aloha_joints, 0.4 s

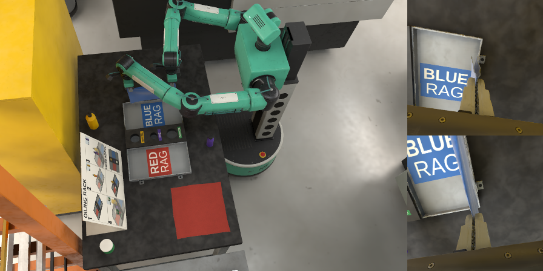R joints 101 13 -87 94 -78 95 -98, 532 43 166, -1 0 -100, -1 -100 0, 3. L joints 98 8 -88 50 -86 98 -137, 752 48 164, 0 0 -100, 0 -100 0, 3. Torso joints 555. Base. Camera 643 1214 1842, -12 -44 -89, -99 16 6
[1.716, 0.133, -1.530, 0.877, -1.500, 1.707, -2.391, 0.02, 1.767, 0.222, -1.519, 1.640, -1.368, 1.653, -1.702, 0.02, 0.555, 0.000, 0.000, 0.000]

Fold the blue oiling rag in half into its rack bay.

[1.712, 0.139, -1.535, 0.842, -1.507, 1.701, -2.432, 0.04, 1.761, 0.183, -1.524, 1.585, -1.382, 1.646, -1.719, 0.05, 0.555, 0.000, 0.000, 0.000]
